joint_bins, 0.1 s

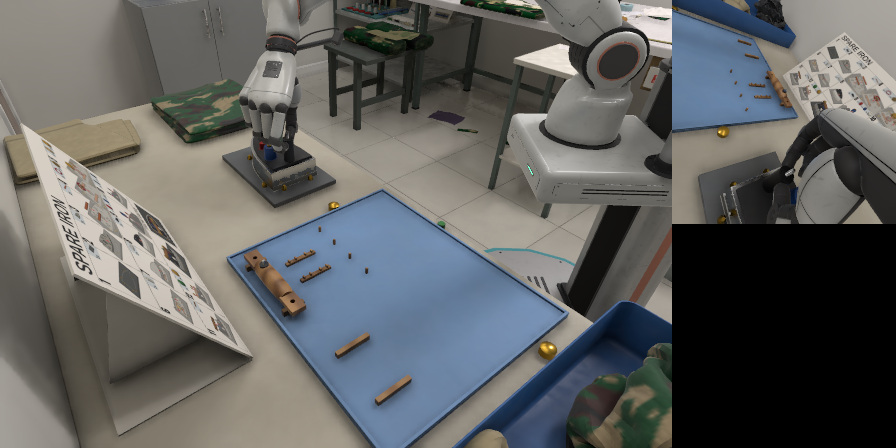R joints 2 44 73 20 77 -123, 722 109 98, 0 1 -100, 17 99 1, 9, tips 23 44 154, 26 85 156, 9 63 99, -14 59 88, -30 57 79. Torso joints 466. Base. Camera 537 955 551, 7 -79 -61, -100 -8 -2

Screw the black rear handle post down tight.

128 128 128 128 128 128 27 128 127 128 129 129 128 128 128 128 128 128 128 128 128 128 128 128 128 128
